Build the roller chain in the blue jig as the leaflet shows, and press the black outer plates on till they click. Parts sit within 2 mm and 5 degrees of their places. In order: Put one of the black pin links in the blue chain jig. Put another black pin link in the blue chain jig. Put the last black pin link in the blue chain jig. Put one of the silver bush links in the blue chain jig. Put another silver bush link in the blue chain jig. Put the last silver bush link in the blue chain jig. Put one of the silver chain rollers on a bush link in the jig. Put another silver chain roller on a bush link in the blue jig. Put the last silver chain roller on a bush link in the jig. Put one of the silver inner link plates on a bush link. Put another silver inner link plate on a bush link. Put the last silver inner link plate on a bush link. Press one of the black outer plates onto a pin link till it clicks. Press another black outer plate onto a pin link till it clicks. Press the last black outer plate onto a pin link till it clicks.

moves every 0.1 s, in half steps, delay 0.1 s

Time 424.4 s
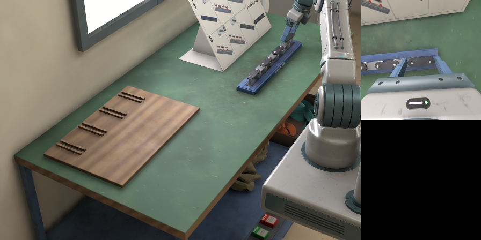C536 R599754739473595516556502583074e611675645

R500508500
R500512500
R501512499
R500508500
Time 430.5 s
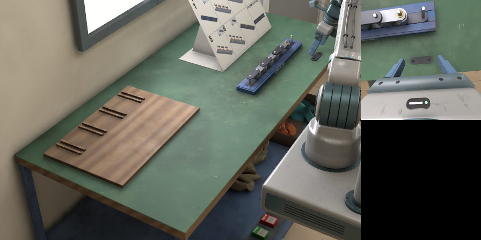C536 R625761725474595517556501583088e626666638

R500500500
hold
R500500500499500496500
R501502499496500493500
R501508499489500486500
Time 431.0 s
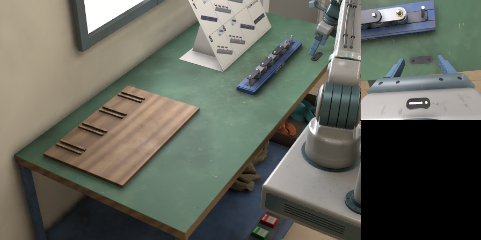C536 R625761725476596516556500583088e625666638

R503516497484500477500
R503524497482500473500
R503526497482500473500
R503522497486500480500
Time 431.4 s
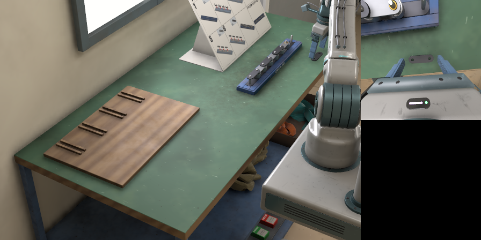C536 R625765725491599505557501583088e618670642

R501518499493500487500
R503510500
R500506500
hold
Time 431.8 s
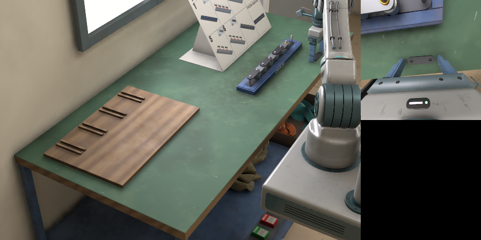C536 R626768725499600500557500582088e613674645

R501502499500500500476
hold
R500500500
hold
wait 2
